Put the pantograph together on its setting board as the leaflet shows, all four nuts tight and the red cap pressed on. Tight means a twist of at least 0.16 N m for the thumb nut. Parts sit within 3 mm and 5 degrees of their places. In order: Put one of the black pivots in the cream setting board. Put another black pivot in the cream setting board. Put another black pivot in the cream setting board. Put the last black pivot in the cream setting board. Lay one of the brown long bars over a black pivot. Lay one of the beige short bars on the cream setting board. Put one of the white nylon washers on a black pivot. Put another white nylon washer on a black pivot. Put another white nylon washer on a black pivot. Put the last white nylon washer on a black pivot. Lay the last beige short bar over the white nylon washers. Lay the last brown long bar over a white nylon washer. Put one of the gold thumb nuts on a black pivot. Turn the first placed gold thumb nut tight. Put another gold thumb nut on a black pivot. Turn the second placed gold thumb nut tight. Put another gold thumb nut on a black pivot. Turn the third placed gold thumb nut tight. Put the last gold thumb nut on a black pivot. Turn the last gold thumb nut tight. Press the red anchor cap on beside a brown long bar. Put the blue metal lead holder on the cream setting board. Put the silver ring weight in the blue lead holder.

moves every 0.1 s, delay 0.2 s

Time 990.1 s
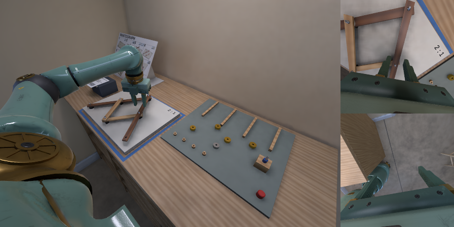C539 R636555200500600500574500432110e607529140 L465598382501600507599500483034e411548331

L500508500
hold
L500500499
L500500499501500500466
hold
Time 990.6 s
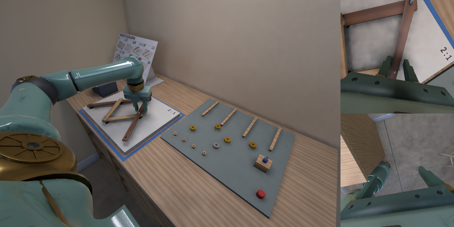C539 R636555200500600500574500432110e607529140 L465605382501600508598500483034e410549330

L499499500
hold
hold
hold
L500496500
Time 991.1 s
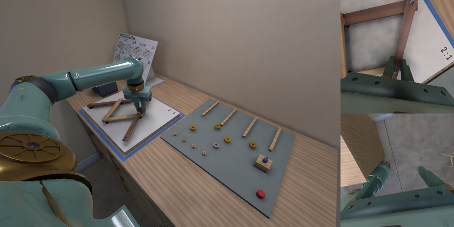C539 R636555200500600500574500432110e607529140 L465605382501600509598500483019e409549330

L500493500
L500489500
L500487499
L500485499
L500485500
L500491500
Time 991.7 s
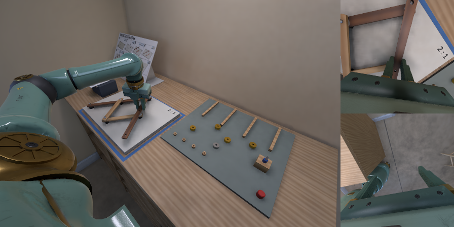C539 R636555200500600500574500432110e607529140 L465601382501600509598500483019e409548330

hold
hold
L495491499498500500500
L489485498496499500500
L482491497494499501500
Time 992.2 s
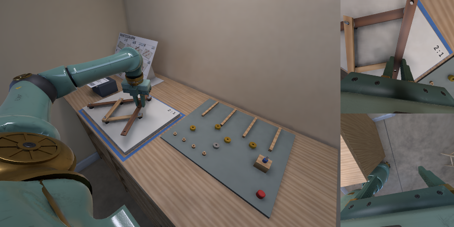C539 R636555200500600500574500432110e607529140 L465597382501600509598501483019e410548331

L481501497493500501500
L487503498495500501500
hold
hold
hold
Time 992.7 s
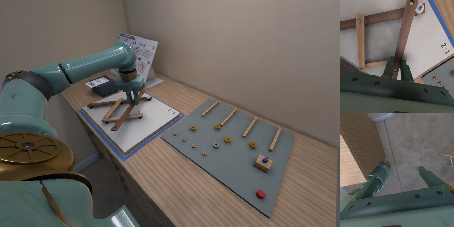C539 R636555200500600500574500432110e607529140 L458594381500600500599500483019e408546329

L512505501505500497500
L522510503509500494500
L519514502509500494500
L509514501507500496500
L502509500
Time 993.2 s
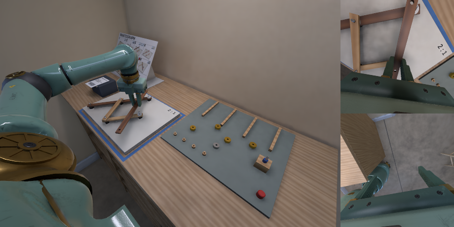C539 R636555200500600500574500432110e607529140 L463597382504600506599497484019e408546329

L500503500501500499500
hold
hold
hold
hold
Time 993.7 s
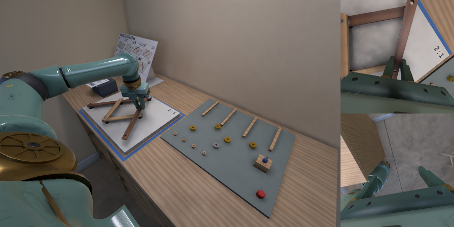C539 R636555200500600500574500432110e607529140 L465601382507599512598495483019e406545328

L500501500
L500503500
L500505499
L500505499
L500505500
hold
L499502500
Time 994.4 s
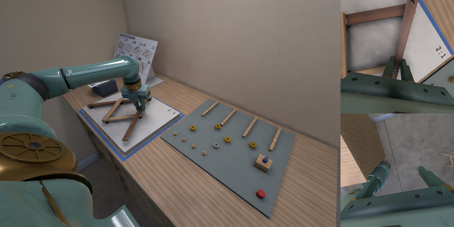C539 R636555200500600500574500432110e607529140 L465603382507599512598495483019e406546328

L499500500
hold
hold
hold
hold
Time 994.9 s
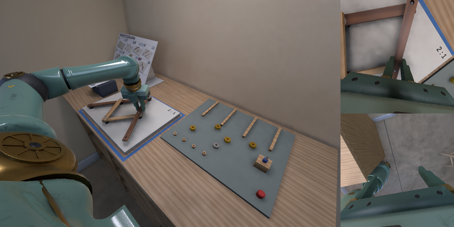C539 R636555200500600500574500432110e607529140 L465603382507599512598495483019e406546328

hold
L500499500
L499498500
L499498500501500503500
L499499500502499509500
L500500500502499511500
L500501500
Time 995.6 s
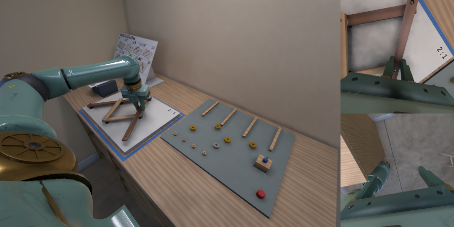C539 R636555200500600500574500432110e607529140 L465603382504599513599498483019e407546328

L500502500501500502500
L499502499
L499499500500500500500
hold
L500498500
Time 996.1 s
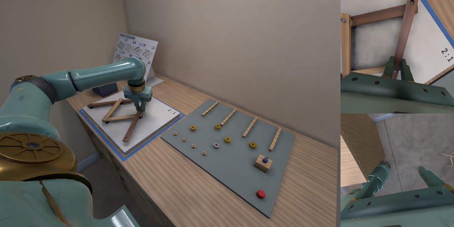C539 R636555200500600500574500432110e607529140 L465604382496599515599507484019e409549330

hold
hold
hold
hold
hold
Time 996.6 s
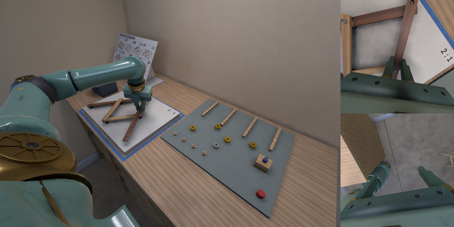C539 R636555200500600500574500432110e607529140 L465603383496599515599507484019e409549330

L500498500
L500498499
L501499498499500501500
L501501498
L500502500
L500503500
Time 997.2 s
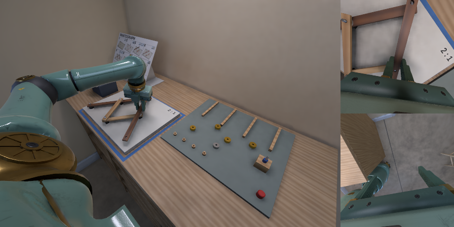C539 R636555200500600500574500432110e607529140 L465603382495599514598507484019e410549331

L500503500
L500502500
L500502500
L500502499
L500502499
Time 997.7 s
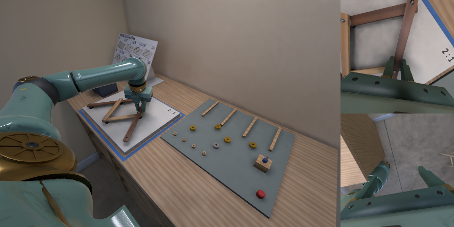C539 R636555200500600500574500432110e607529140 L465604382495599514598507484019e410550331

hold
L500500500
hold
hold
hold
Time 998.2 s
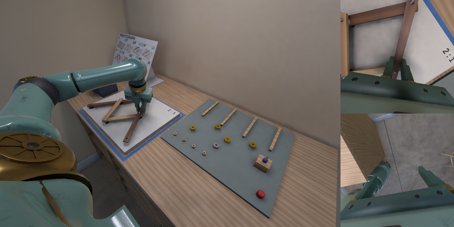C539 R636555200500600500574500432110e607529140 L465605382495599514598507484019e410550331

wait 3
L500499499
L500497500
L499497500499500500500
L499498500498500499500
L499498500498500499500
L499496500
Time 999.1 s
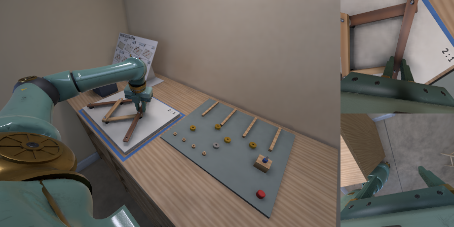C539 R636555200500600500574500432110e607529140 L465604382495599513598507484019e410550331

L500494499
L500493499
L499494500
L499497500
L500502500
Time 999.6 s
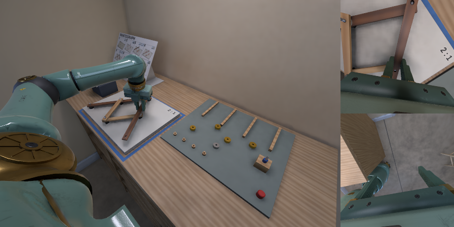C539 R636555200500600500574500432110e607529140 L465602382496599512599506484019e410549331

L500504499
L500505500
L499504500
L500503500
L500502500
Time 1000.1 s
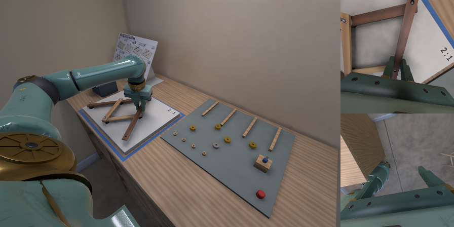C539 R636555200500600500574500432110e607529140 L465603382496599512599506484019e410550331

L500502500
L500502500
hold
L500500500
L499500499
